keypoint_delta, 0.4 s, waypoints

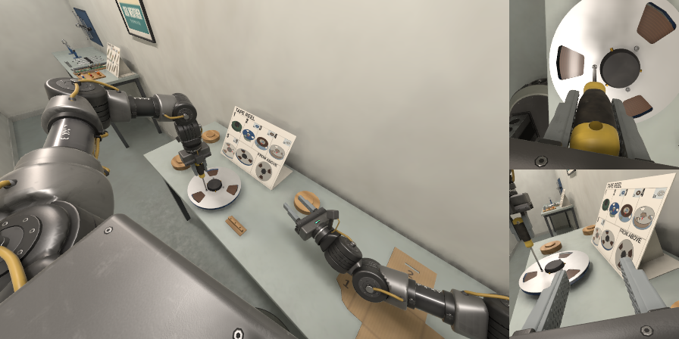R 139 539 356, -50 9 86, 87 0 50, 55. L -234 565 539, 0 100 0, 79 0 61, 33. Base. Head 30 46. Camera 750, 0 72 69, 100 0 0

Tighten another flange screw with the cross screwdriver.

R501499501499501500499503500 L496502500480500463524501536 B500500500
